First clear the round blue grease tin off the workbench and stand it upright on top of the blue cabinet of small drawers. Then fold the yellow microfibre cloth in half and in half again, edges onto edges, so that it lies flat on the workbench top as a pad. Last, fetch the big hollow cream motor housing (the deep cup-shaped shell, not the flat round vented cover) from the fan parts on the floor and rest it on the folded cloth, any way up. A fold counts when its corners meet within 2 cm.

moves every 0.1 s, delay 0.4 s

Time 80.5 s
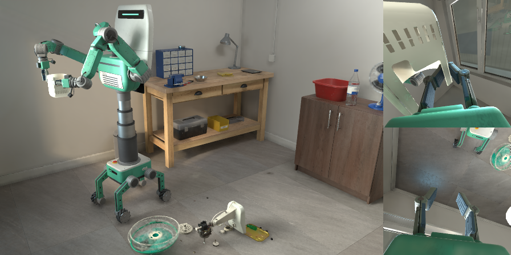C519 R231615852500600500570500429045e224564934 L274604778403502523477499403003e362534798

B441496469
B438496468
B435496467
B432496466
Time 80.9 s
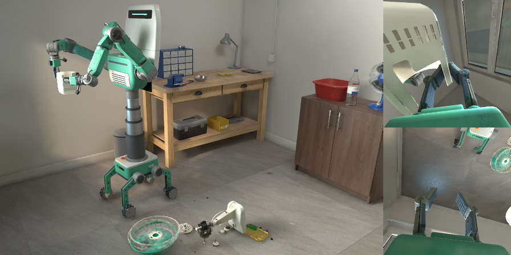C519 R243615878500600500565500424045e242564959 L280604800405502531469499405003e369534814

B430496465
B428496464
B427495462
B425495462
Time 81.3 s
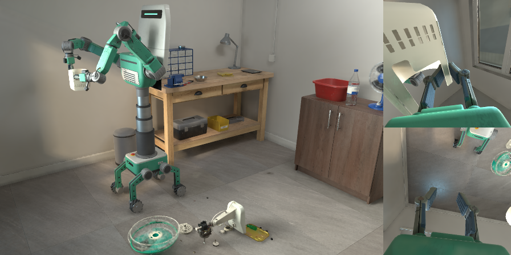C519 R260615909500600500557500418045e266564989 L290604828408502539461499408003e380534832

B424495461
B423496461
B422496460
B421496460
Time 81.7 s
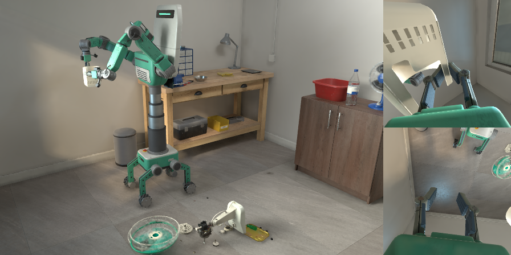C519 R283615942500600500548500412045e298564999 L304604859413502549451499413003e394534853

B422495460
B422495460
B422495460
B422496461
